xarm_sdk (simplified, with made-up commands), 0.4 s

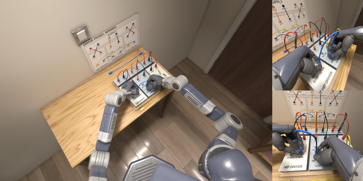R 588 -169 75, 1 55 -83, 100 -1 0, 0, tips 15 37 124, 17 56 125, 6 45 63, -10 43 57, -22 41 52. L 583 -97 77, -10 -53 -84, -96 27 -5, 0, tips 15 -35 124, 16 -56 125, 6 -45 63, -10 -43 57, -22 -42 51. Base. Camera 156 30 957, 44 -12 -89, -33 -94 -3
right.set_servo_cartesian([588.2, -169.4, 75.4, 179.9, -33.5, 89.5])
right.set_gripper_position(0)
right.move_thumb(14.5, 36.8, 123.8)
right.move_index(16.6, 56.4, 125.4)
right.move_middle(6.4, 45.2, 63.5)
right.move_ring(-10.0, 42.6, 56.8)
right.move_little(-22.0, 41.2, 51.7)
left.set_servo_cartesian([583.5, -97.0, 77.3, -176.5, -32.4, -107.3])
left.set_gripper_position(2)
left.move_thumb(15.3, -35.2, 123.9)
left.move_index(15.8, -56.1, 125.4)
left.move_middle(6.4, -44.8, 63.1)
left.move_ring(-10.2, -43.0, 56.6)
left.move_little(-22.0, -41.8, 51.3)
base.move(0.0, 0.0, 0.0)

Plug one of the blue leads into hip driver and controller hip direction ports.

right.set_servo_cartesian([586.6, -170.8, 60.1, 179.9, -33.5, 89.5])
right.move_thumb(20.9, 77.4, 100.2)
right.move_index(25.5, 15.3, 98.4)
right.move_middle(6.4, 45.1, 62.5)
right.move_ring(-10.2, 42.9, 56.7)
right.move_little(-21.6, 41.3, 51.0)
left.set_servo_cartesian([582.2, -96.4, 60.9, -176.5, -32.4, -107.3])
left.set_gripper_position(0)
left.move_thumb(18.5, -62.2, 112.9)
left.move_index(21.4, -30.1, 112.9)
left.move_middle(6.3, -44.8, 63.4)
left.move_ring(-10.7, -43.2, 56.2)
left.move_little(-21.4, -41.4, 51.6)
